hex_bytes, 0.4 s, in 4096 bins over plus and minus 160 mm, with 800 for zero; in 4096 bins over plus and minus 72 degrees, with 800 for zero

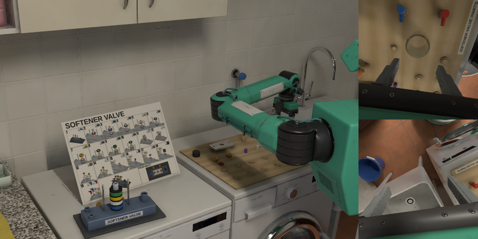R 821 654 1760, 0 100 0, -97 0 -26, 110. L 468 738 1825, 0 100 -1, 47 -1 -88, 72. Base. Camera 869, 1 37 93, 100 -2 0

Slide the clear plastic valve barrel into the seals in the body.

8038027FE8008008000008F07D4845800800800590800800800
